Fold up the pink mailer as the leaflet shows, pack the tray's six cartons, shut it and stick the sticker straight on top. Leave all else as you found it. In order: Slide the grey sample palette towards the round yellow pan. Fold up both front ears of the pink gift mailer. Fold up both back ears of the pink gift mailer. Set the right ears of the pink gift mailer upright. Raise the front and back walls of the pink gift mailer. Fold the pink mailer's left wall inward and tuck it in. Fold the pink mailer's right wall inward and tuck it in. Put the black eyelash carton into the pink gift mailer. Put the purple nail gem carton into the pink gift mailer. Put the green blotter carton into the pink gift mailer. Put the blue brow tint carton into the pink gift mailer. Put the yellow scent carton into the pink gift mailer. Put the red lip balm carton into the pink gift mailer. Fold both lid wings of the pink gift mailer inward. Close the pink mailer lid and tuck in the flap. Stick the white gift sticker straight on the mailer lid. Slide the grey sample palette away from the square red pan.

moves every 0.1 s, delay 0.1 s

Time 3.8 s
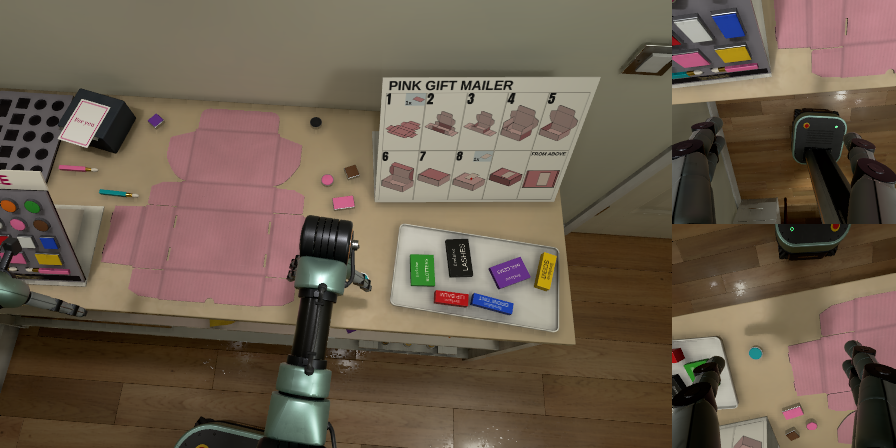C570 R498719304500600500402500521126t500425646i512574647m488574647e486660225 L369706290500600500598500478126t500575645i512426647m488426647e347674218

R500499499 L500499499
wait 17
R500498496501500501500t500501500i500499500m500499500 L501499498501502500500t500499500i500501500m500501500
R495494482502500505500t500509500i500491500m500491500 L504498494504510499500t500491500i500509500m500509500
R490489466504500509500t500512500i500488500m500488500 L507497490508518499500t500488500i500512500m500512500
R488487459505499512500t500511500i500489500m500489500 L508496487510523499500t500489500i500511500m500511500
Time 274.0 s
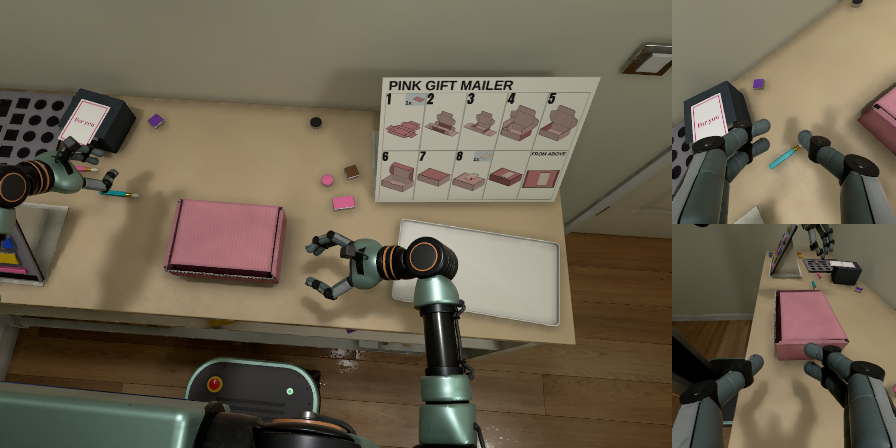C570 R492713309416554512510494599044t500469645i512530646m488530647e538674223 L380714362523578558568530433030t500524646i512477647m488477647e354685254

L474504506518506525500
L474505506517505526500
L475506506516504527500
L475507506515503528500
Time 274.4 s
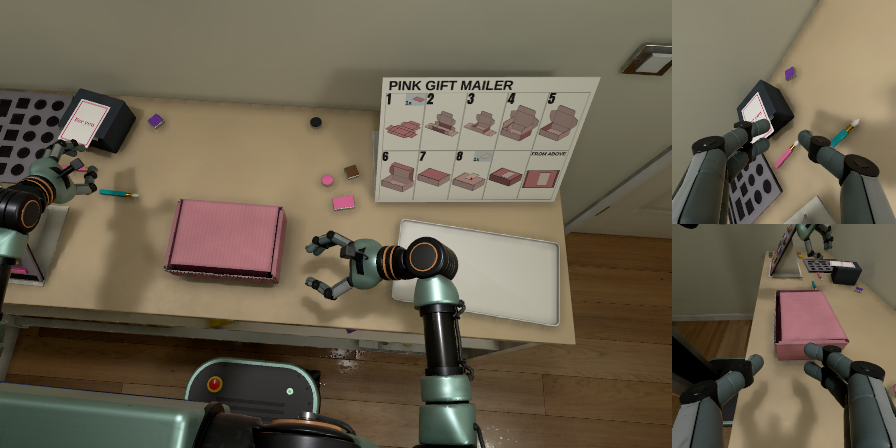C570 R492713309416554512510494599044t500469645i512530646m488530647e538674223 L368716366501565576543568441030t500524646i512477647m488477647e355686245

L474507506515502529500
L476507505514502526500
L486504503509501516500
hold
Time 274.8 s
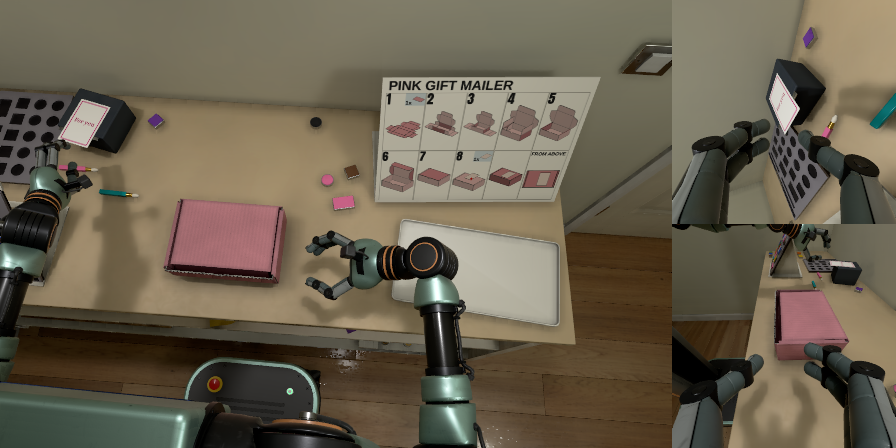C570 R492713309416554512510494599044t500469645i512530646m488530647e538674223 L357719369483545588510589456030t500524646i512477647m488477647e358687240

hold
L499499499500500500500
hold
hold
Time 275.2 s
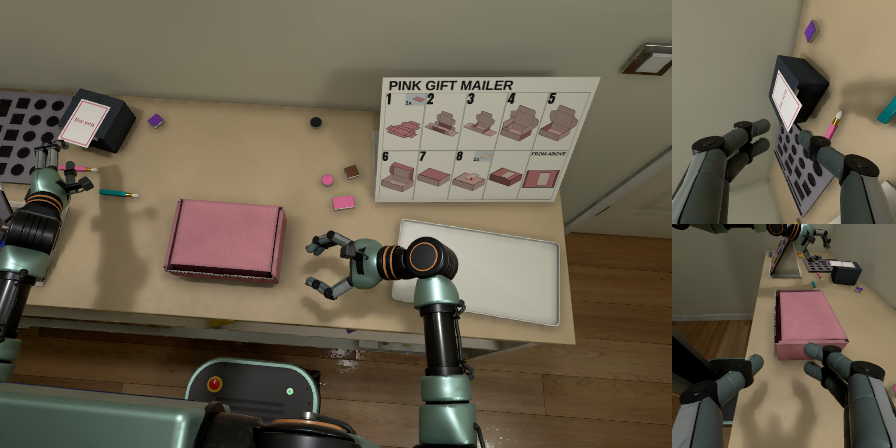C570 R492713309416554512510494599044t500469645i512530646m488530647e538674223 L357719369482543588508590457030t500524646i512477647m488477647e359687239

L496509507506500501500t500496500i500504500m500504500
L493519514511500502500t500495499i500504499m500504499
L495519512510500502500t500498500i500501500m500501500
L497513508507501502500t500492497i500506498m500506498
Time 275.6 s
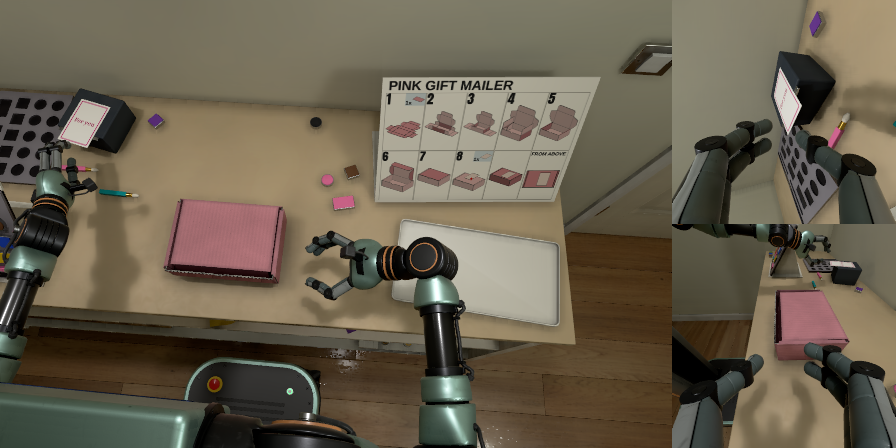C570 R492713309416554512510494599044t500469645i512530646m488530647e538674223 L355724373481534592506594466024t500521645i512480646m488480646e360687242

L497510506506501501500t500500501i500501500m500501500
L496509506505500501500t500497499i500503499m500503499
L497509506505500501500t500503501i500498501m500499501
L497508508505500501500
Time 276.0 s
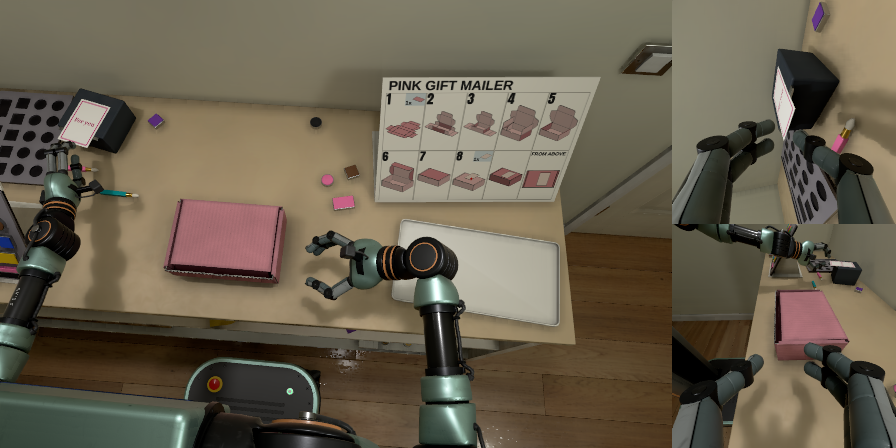C570 R492713309416554512510494599044t500469645i512530646m488530647e538674223 L354728377481526595504597474019t500518645i512482646m488482646e361688246

L497507511505500501500
L496505512504500500500
L496504512503500500500
L497502512502500500500
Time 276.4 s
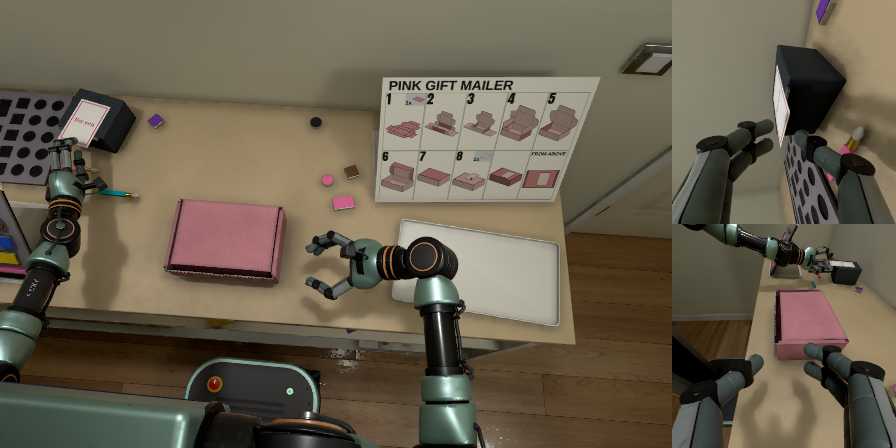C570 R492713309416554512510494599044t500469645i512530646m488530647e538674223 L353732382481520596503598481022t500520645i512481646m488481646e362687252

L498502511502500500500
L499501507
L499500502
hold
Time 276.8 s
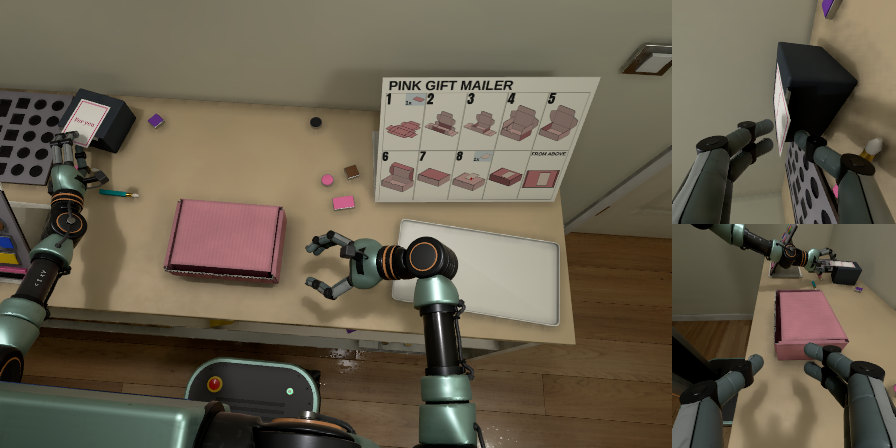C570 R492713309416554512510494599044t500469645i512530646m488530647e538674223 L352733386481517597503598483022t500520645i512481646m488481646e363687258

hold
Lt500498500i500502500m500502500
Lt500496500i500505500m500505500
hold
Lt500496500i500505500m500505500
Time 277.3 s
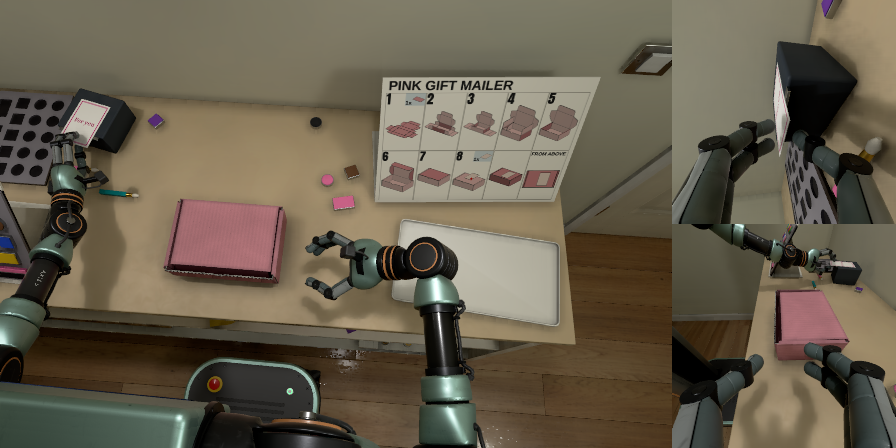C570 R492713309416554512510494599044t500469645i512530646m488530647e538674223 L352733386481518597503598483017t500517645i512483647m488484647e363687258

Lt500496500i500505500m500505500
Lt500496500i500505500m500505500
Lt500496500i500505500m500505500
Lt500496500i500505500m500505500
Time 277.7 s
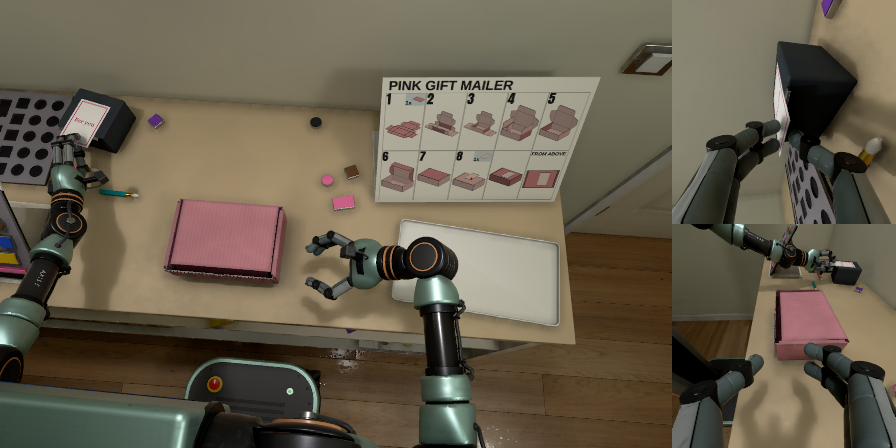C570 R492713309416554512510494599044t500469645i512530646m488530647e538674223 L352733386481518597503598483007t500513645i512489647m488489647e363687258

Lt500496500i500505500m500505500
Lt500496500i500505500m500505500
Lt500496501i500500499m500500499
Lt500499500i500502499m500502499
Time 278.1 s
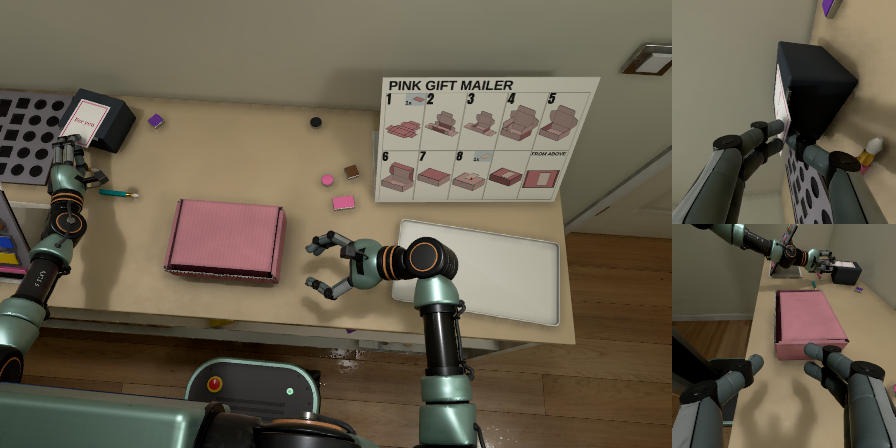C570 R492713309416554512510494599044t500469645i512530646m488530647e538674223 L352732386481517597503598483000t500509645i512493647m488493647e363687258

Lt500497498i500505498m500505498
L500494500
L500488500499501500500t500496498
L499484500
L499484499498500500500i500502499
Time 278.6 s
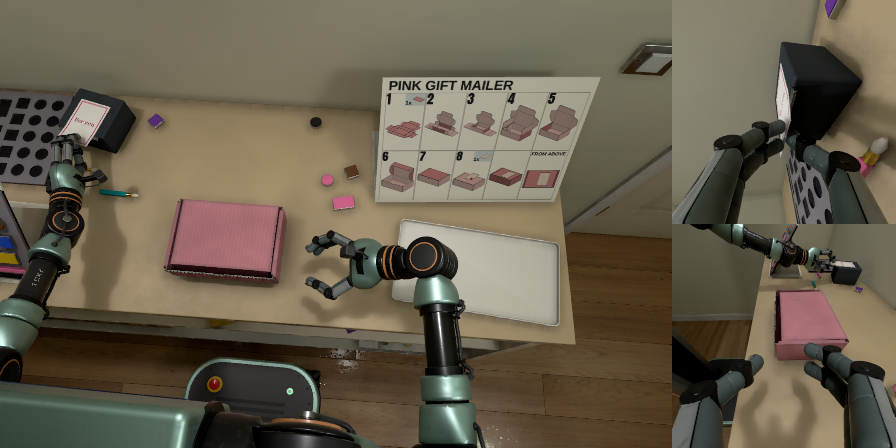C570 R492713309416554512510494599044t500469645i512530646m488530647e538674223 L352730386481518597503598482000t500509645i512494646m488493647e362687257

L499483497498500500500
L501483495498500500500
L501484494497500500500
L501483493497500500500
